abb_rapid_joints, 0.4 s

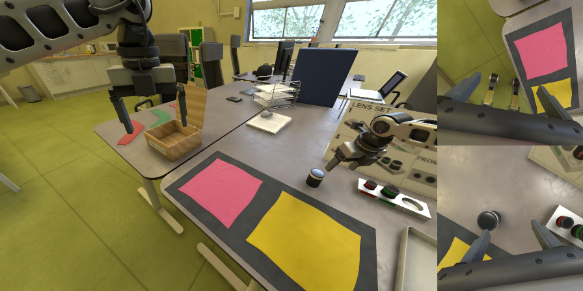R joints 58 94 -69 90 89 -65 10, 384 -573 112, 24 -7 -97, -23 -97 1, 80. L joints 108 11 -81 72 -76 107 -115, 466 22 337, 0 0 -100, 0 -100 0, 110. Torso joints 337. Base. Camera 124 -25 497, 78 -23 -58, -28 -96 0
T_ROB_R: MoveAbsJ [58.2,93.9,-69.1,89.9,89.0,-64.9,10.3], vmax, fine, tool0;
T_ROB_R: g_MoveTo 80.4;
T_ROB_L: MoveAbsJ [108.1,11.2,-80.7,72.1,-76.4,107.3,-115.4], vmax, fine, tool0;
T_ROB_L: g_MoveTo 110.0;
Set_torso [337.1];
Set_base [0.0,0.0,0.0];

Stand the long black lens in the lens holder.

T_ROB_R: MoveAbsJ [59.3,86.2,-66.5,90.1,85.0,-71.4,14.4], vmax, fine, tool0;
T_ROB_R: g_MoveTo 81.6;
Set_base [-0.2,0.0,0.0];
